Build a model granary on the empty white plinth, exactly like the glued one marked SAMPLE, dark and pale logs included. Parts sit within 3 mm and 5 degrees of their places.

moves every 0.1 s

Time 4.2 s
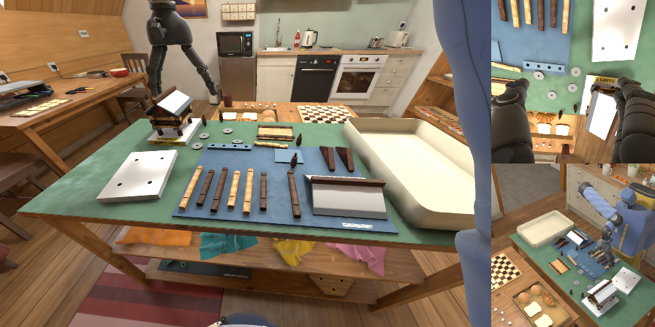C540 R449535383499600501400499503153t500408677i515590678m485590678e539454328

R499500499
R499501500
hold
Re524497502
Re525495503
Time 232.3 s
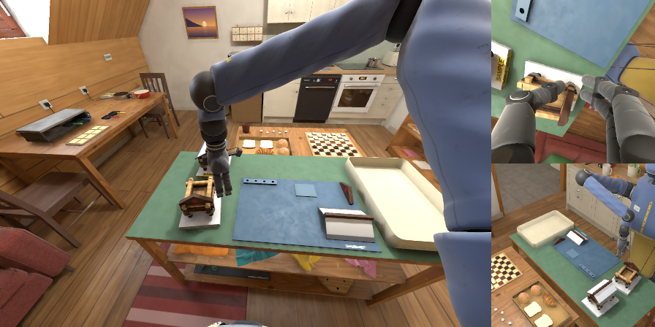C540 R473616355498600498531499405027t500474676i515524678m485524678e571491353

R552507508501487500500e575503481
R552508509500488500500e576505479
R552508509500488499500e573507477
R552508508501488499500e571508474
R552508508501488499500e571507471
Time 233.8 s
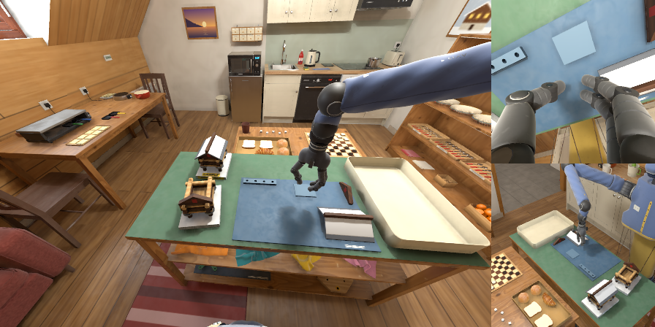C540 R559629370498600499585501448027t500474676i515524678m485524678e642500319

R552508509501488499500e547523458
R551507509501488499500e548534459
R552507509500488499500e546536459
R553508509500488499500e539527460
R552508509501488499500
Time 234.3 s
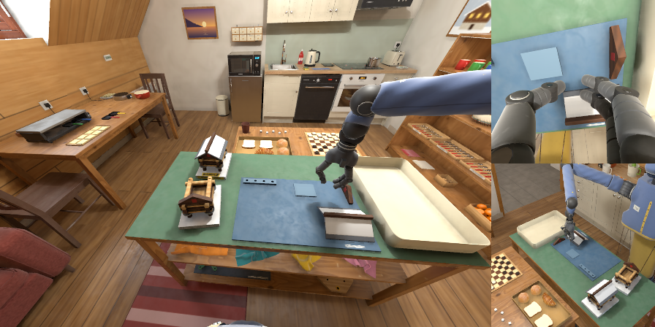C540 R591633376498600499596502472028t500474676i515524678m485524678e658510305

R550507509501488499500
R546508508501489499500
R539508507501491499500e520516474
R528510505501494499500
R517510504501496499500
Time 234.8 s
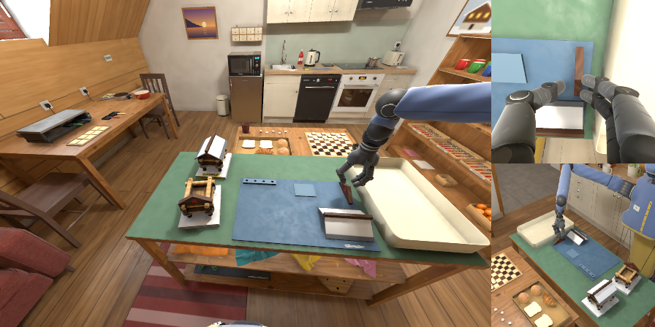C540 R614638380498600500599502489028t500474676i515524678m485524678e666515295

R508508501
R501502500500500499500
hold
hold
hold
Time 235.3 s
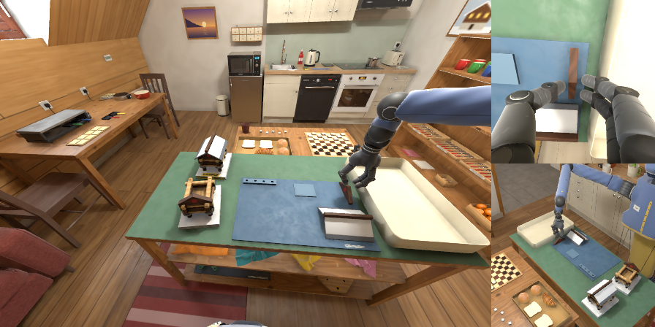C540 R617640380499600500600501491028t500474676i515524678m485524678e667516295

R499500500
hold
R498499500
hold
hold
hold
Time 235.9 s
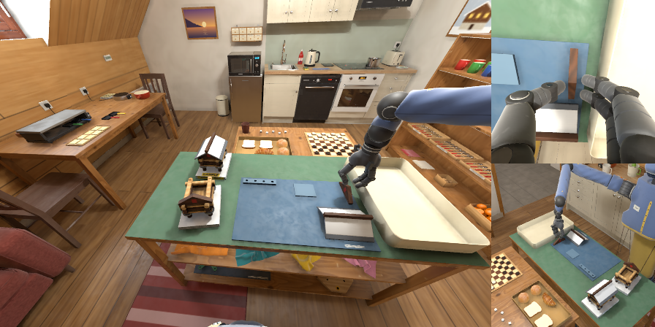C540 R617640381499600501600501491028t500474676i515524678m485524678e666516295

R498508500e511520491
R498516500e513530492
R498521499
R498521499
R497517500
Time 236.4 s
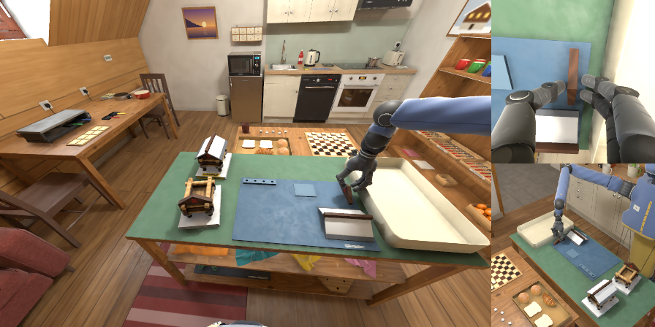C540 R617648381499600500600501491028t500474676i515524678m485524678e667522296

R497513499
R498507499
hold
hold
hold
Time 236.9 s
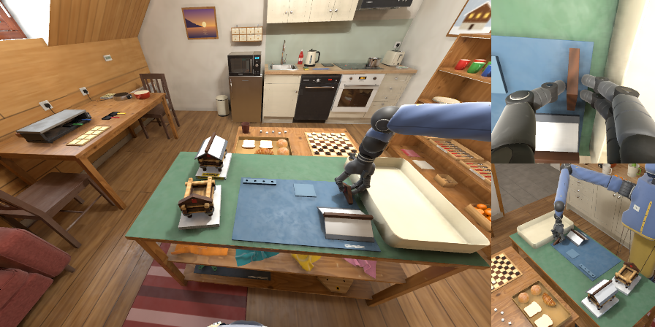C540 R617652381499600501600501491028t500474676i515524678m485524678e668524297

hold
hold
R497499499
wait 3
Rt500505500i500496500m500495500
hold
Ri500496500m500495500
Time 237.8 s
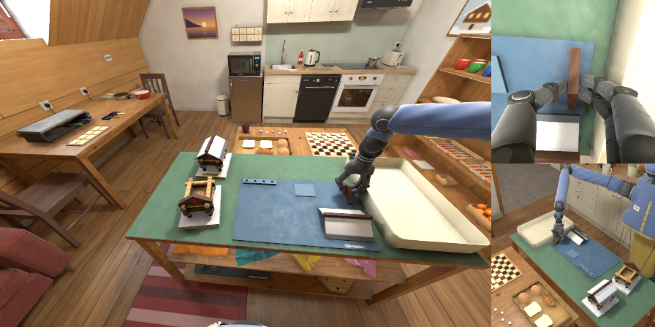C540 R617651381499600501600501491021t500478676i515522678m485521678e668524297

Rt500505500i500496500m500495500
Ri500496500m500495500
Rt500499500i500496500m500499500
Rt500501499i500501500m500499499
Rt500506498i500497499m500495498
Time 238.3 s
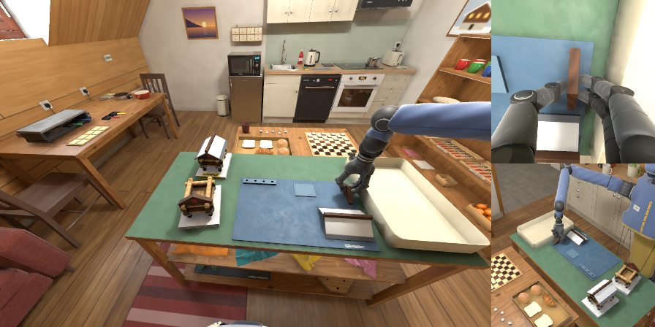C540 R617651381499600501600501491016t500479677i515518678m485518678e668524297

Rt500512496i500494498m500492497
Rt500515494i500490496m500489496
R498496500t500513495
R498489500m500488496
R498483499
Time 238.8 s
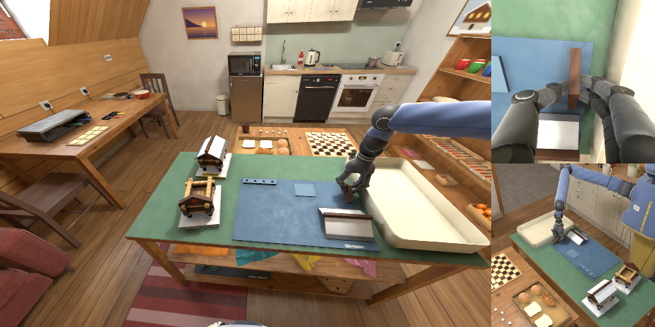C540 R617650381499600501600501491013t500482676i515518678m485518678e668524296

R498481499m500489496
R498485500
R498493500
hold
hold
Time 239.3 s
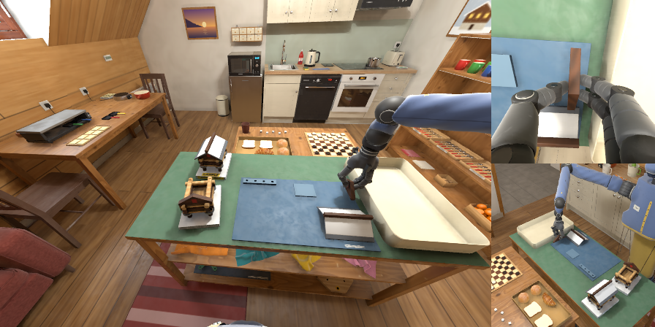C540 R617643381499600501600501491013t500482676i515518677m485517678e668522295

hold
R485497499500503500500
R470495499500506500500e499503503
R457493500500509499500e494499510
R449491500500511500500e492500513
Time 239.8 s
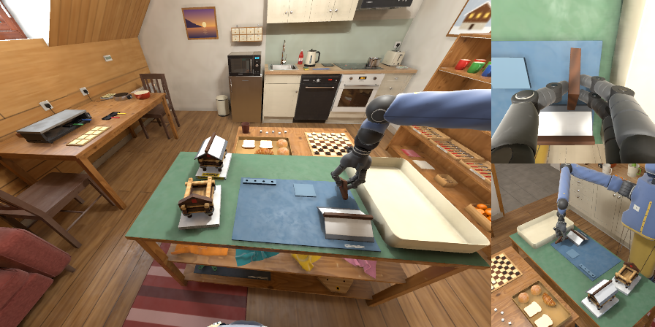C540 R606642381500600501599500483013t500482676i515518677m485517678e664519301

R446491500499512500500e492500514
R445491499499512501500e489500516
R444491500500513501500e488500516
R444491500500513500500e488501516
R444491500499512500500e488501516
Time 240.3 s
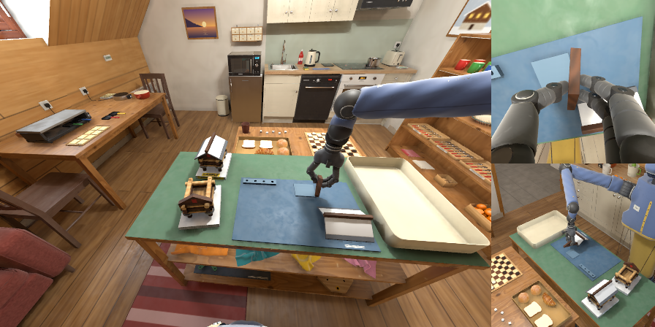C540 R580637380500600500593500462013t500482676i515518677m485517678e650513317

R443491500499512501500e487501515
R443490500500513501500e487500514
R444490499500513501500e486501514
R444491499500512500500e484501515
R444492500499512500500e483502515
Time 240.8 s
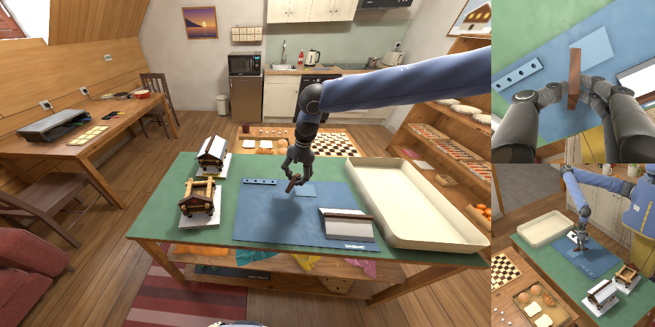C540 R547632380500600500580500440013t500482676i515518677m485517678e631509334

R444491500499512501500e483502513
R443490500500513501500e483500512
R445491500500513500500
R445491499500512500500
R444491499500512500500e481499510
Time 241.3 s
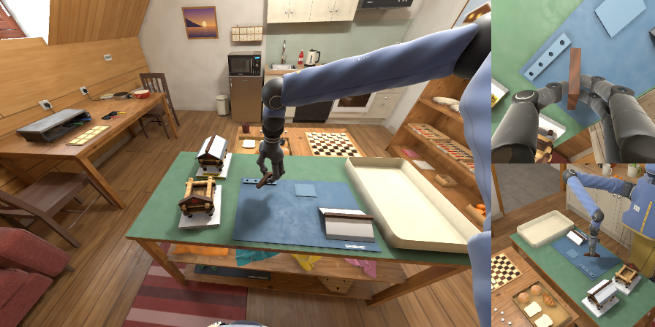C540 R518627380500600499563499422013t500482676i515518677m485517678e608506348

R443491500500513501500e474486506
R444491500500513501500e474484504
R444491499499512500500e477494506
R444491500500512500500e480502507
R445492500500513500500e480503507
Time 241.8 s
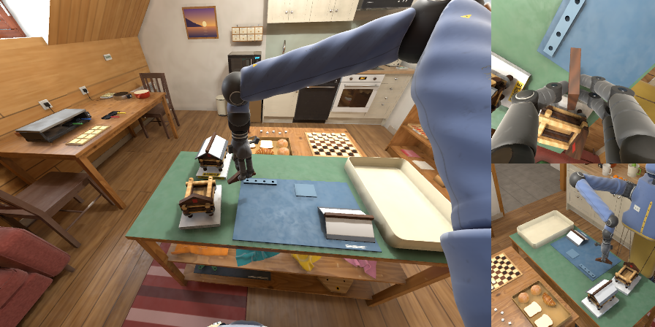C540 R488622380499600498543499410013t500482676i515518677m485517678e581500356

R444491500500513500500e479502506
R444492500500512500500e480505506
R443494499500512500500e479505505
R445497500500512500500e477495500
R449500500500512501500e478488496
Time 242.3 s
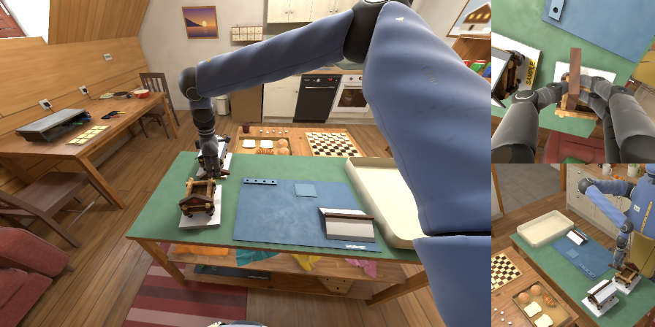C540 R458618380499600497521497402013t500482676i515518677m485517678e553500359

R455502499500510500500e484494498
R468508499500506500500
R479513500501503501500
R490510501
hold
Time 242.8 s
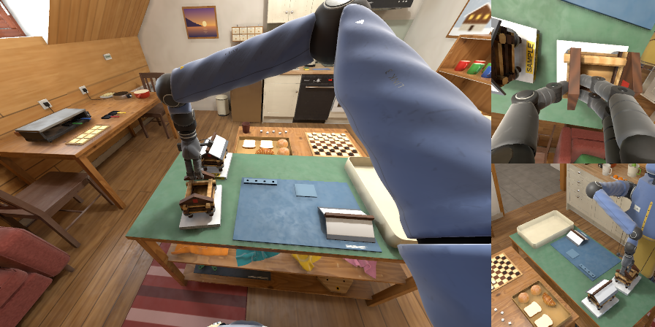C540 R443622380499600497510498401013t500482676i515518677m485517678e539502359

R499500499500500500500
hold
hold
R499503500
R500506499
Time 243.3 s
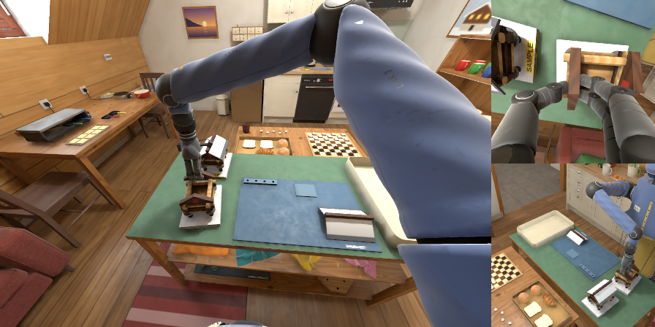C540 R443622380499600497510498401013t500482676i515518677m485517678e538502360

R499507499
R499507500
R499507500
R499507499
hold
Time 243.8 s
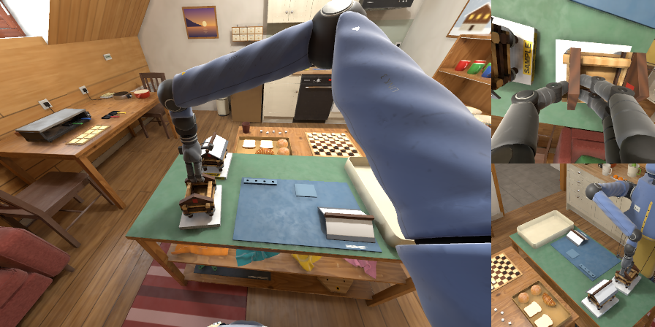C540 R443625380499600497510498401013t500482676i515518677m485517678e538504361

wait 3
R499501500
hold
R499501499
R499501499
hold
hold
Rt500506498i500495498m500494498
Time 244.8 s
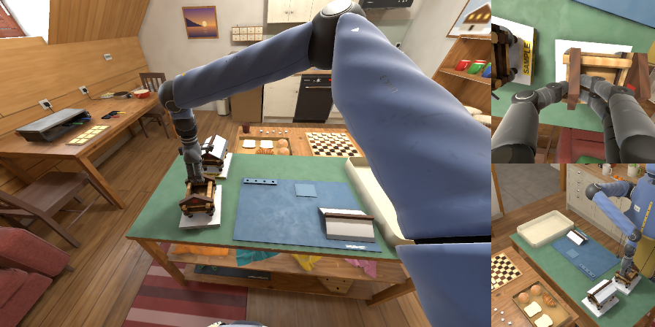C540 R443626380499600497510498401013t500482676i515518677m485517678e538505361

Rt500499500i500499500m500499500
Rt500499500i500502500m500502500
Rt500498500i500503500m500503500
R499501500t500497500i500504500m500504500
Rt500497500i500504500m500504500
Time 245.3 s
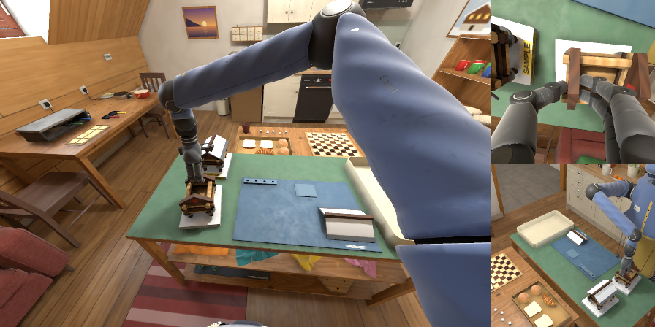C540 R443626380499600497510498401020t500479676i515521678m485521678e538505361

Rt500497500i500502500
Rt500498500i500501500
Rt500498500m500501500
Ri500501500
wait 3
R499500500
R499494500
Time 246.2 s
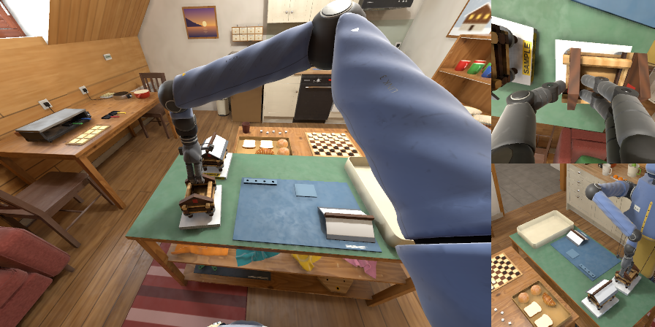C540 R443626380499600497510497401026t500475676i515524678m485523678e538505361

R499483500
R502471499
R507461498500501500500e538472490
R520465494500502500500
R537479490
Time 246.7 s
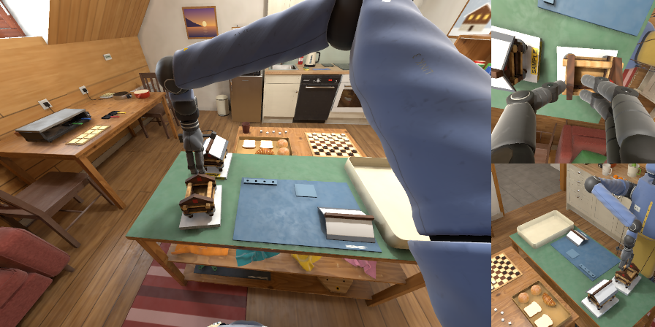C540 R450610378498600498508498400026t500475676i515524678m485523678e545495357

R549495487500502499500
R553504487e578498492
R552509486500502499500e577500490
R551510485499502499500e576504489
R552510485499502499500e577506486
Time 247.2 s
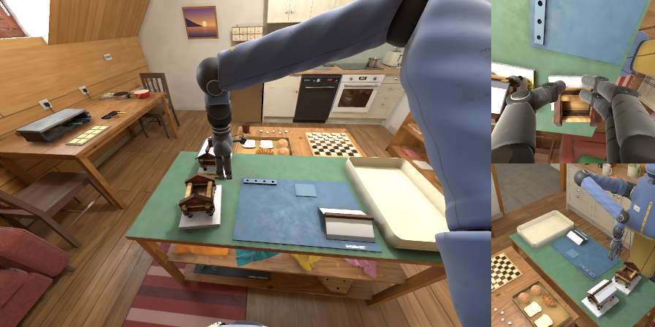C540 R476611371498600499505499400026t500475676i515524678m485523678e572493354

R552510485e577507483
R552510486500502499500e576508480
R553510486e576509477
R553511485500502499500e576510473
R551510486e574511470
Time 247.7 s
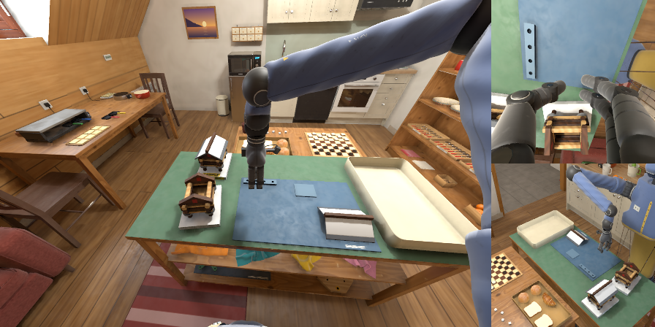C540 R507617363498600499501500400026t500475676i515524678m485523678e599495347

R552510486500502499500e575513466
R552509486500502499500e574514463
R552509485499502499500e574515459
R551509486500502499500
R551510486500502499500
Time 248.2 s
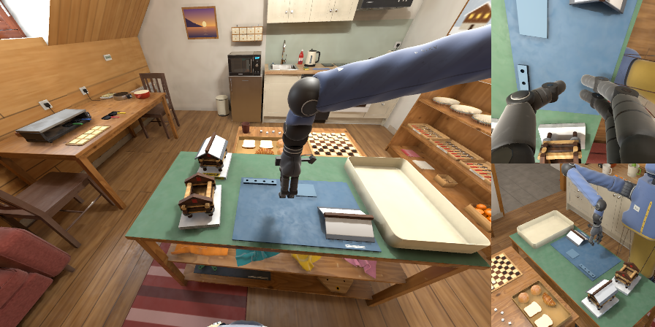C540 R533622357498600500498500400026t500475676i515524678m485523678e626500333

R552510485e570522449
R553510486500502499500e569523444
R551509486e565526442
R552509485500502499500e564528437
R551509486e560530435
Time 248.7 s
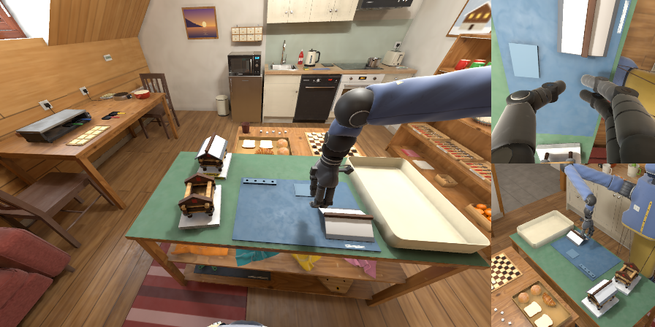C540 R565627349498600500495500400026t500475676i515524678m485523678e652508312

R551510486500502499500e557533433
R551510486
R549509487500502498500
R543509488
R534511491501501499500
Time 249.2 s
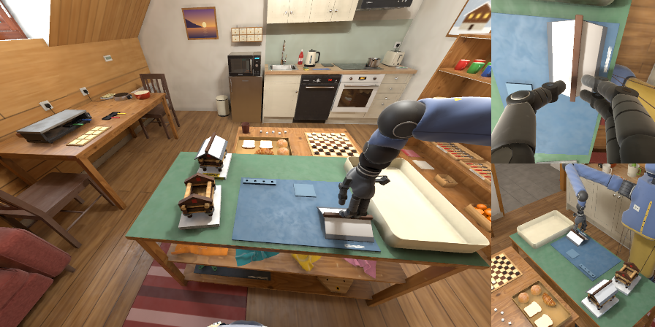C540 R589633342499600500492500400026t500475676i515524678m485523678e671520288

R523513494501501499500e525529453
R512510497
R504504499
R499500500
hold
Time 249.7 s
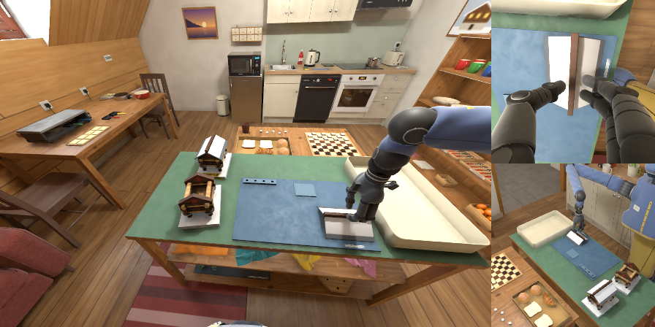C540 R597636341499600501491501400026t500475676i515524678m485523678e676524280

hold
hold
hold
R497499501
hold
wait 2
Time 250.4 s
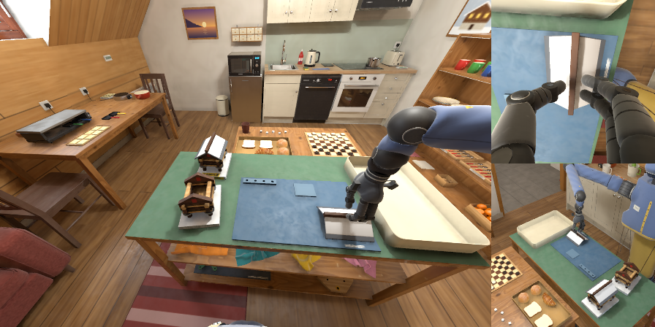C540 R597636341500600501491501400026t500475676i515524678m485523678e675524281

R498509500
R498518501
R498521501
R498516500
R498509499
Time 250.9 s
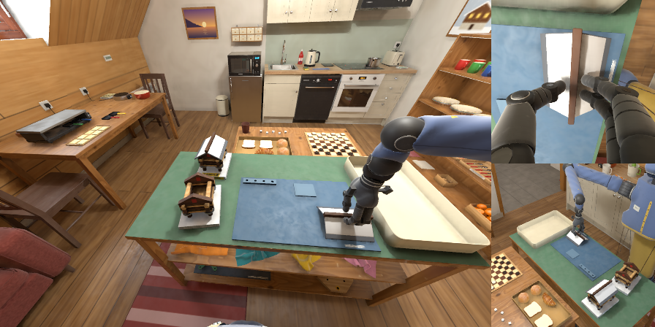C540 R596644341500600501491501400026t500475676i515524678m485523678e675527283

hold
hold
hold
Rt500504500i500497500m500495500
Rt500505500i500496500
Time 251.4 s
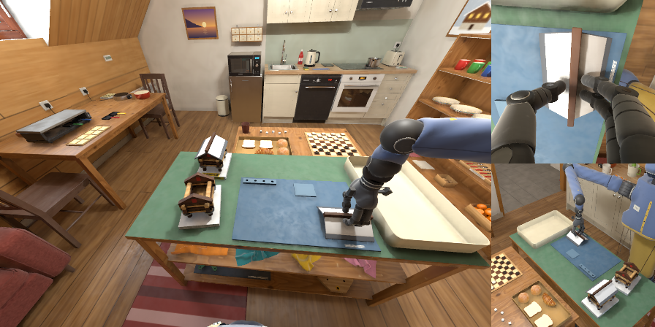C540 R596644341500600501491501400025t500476676i515523678m485523678e675527283

Ri500496500m500495500
Rt500505500i500496500m500494500
Rt500505500i500496500m500494500
Rt500505500i500496500m500494500
Rt500499500i500496500m500500499
